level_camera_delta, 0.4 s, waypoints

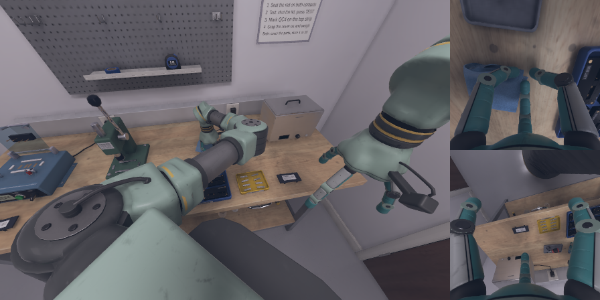R 250 298 173, 0 100 0, -83 0 56, 142, tips 0 -82 147, 71 41 147, -71 41 147. L -70 578 550, 7 100 1, 63 -4 -78, 18, tips 0 17 147, 17 -10 148, -13 -8 146. Camera 595, 0 72 70, 100 0 0

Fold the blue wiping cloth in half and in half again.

R500500500500500500500 L500505500500500500501t500500500i500500500m500500500
